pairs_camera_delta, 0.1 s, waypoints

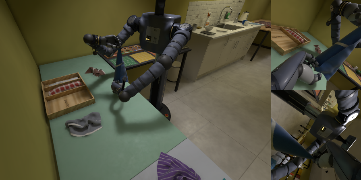R -109 -295 908, 76 49 -43, 64 -46 61, 0, tips 13 44 124, 20 51 126, 4 48 125, -12 47 122, -28 49 110. L -112 -55 999, 27 -31 91, 96 19 -22, 27, tips 15 -25 124, 21 -68 125, 4 -67 125, -13 -68 121, -28 -71 109. Base. Camera 732, 2 -79 -61

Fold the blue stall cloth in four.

R: position x=+0 y=+0 z=+0 rotation rx=-0.1 ry=+0.1 rz=+0.1 grip=+1 thumb thumb_x=+4 thumb_y=+19 thumb_z=-8 index index_x=-1 index_y=-14 index_z=-6 middle middle_x=+1 middle_y=-4 middle_z=-3 ring ring_x=+0 ring_y=+1 ring_z=+0 little little_x=+1 little_y=+0 little_z=+0 | L: position x=+4 y=-3 z=+3 rotation rx=+0.0 ry=+1.3 rz=+0.8 grip=+1 thumb thumb_x=+0 thumb_y=+0 thumb_z=+0 index index_x=+0 index_y=+0 index_z=+0 middle middle_x=+0 middle_y=+0 middle_z=+0 ring ring_x=+0 ring_y=-1 ring_z=+0 little little_x=+0 little_y=+0 little_z=+0 | base forward=+0 left=+0 turn_left=+0.0
